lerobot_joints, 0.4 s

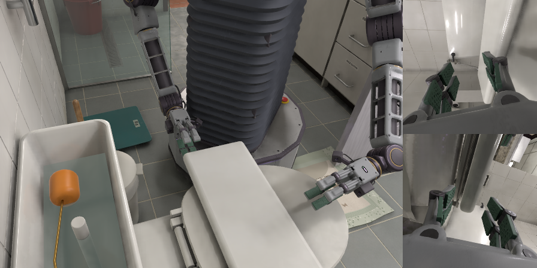R joints 9 24 -70 63 -144 -46 -99, 433 -5 18, 71 71 0, 0 0 100, 64. L joints -13 27 4 69 141 -55 -17, 507 386 102, 81 -58 -5, -22 -22 -95, 59. Torso joints 180. Camera 1082 312 737, -68 -29 -68, -43 90 4
{"right_j1.pos": 9.0, "right_j2.pos": 24.2, "right_j3.pos": -69.9, "right_j4.pos": 62.6, "right_j5.pos": -144.2, "right_j6.pos": -45.7, "right_j7.pos": -98.9, "right_grip.pos": 57, "left_j1.pos": -13.1, "left_j2.pos": 27.4, "left_j3.pos": 3.6, "left_j4.pos": 68.9, "left_j5.pos": 141.4, "left_j6.pos": -54.6, "left_j7.pos": -16.9, "left_grip.pos": 52, "t1.pos": 180.2}

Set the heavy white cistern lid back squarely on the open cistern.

{"right_j1.pos": 10.8, "right_j2.pos": 17.8, "right_j3.pos": -70.2, "right_j4.pos": 58.1, "right_j5.pos": -143.8, "right_j6.pos": -43.8, "right_j7.pos": -100.1, "right_grip.pos": 42, "left_j1.pos": -13.1, "left_j2.pos": 27.4, "left_j3.pos": 3.6, "left_j4.pos": 69.0, "left_j5.pos": 141.4, "left_j6.pos": -54.6, "left_j7.pos": -16.9, "left_grip.pos": 52, "t1.pos": 180.2}
